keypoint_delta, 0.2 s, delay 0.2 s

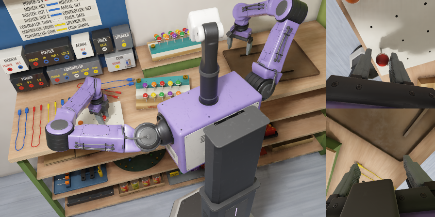R 298 988 1313, 0 100 0, 80 0 -60, 94. L -389 1084 978, 0 100 0, 34 0 94, 38. Base. Camera 1159, -7 73 68, 100 9 0

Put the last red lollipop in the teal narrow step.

R500500500497500503504500497 L500502500494499483506499516 B500500500
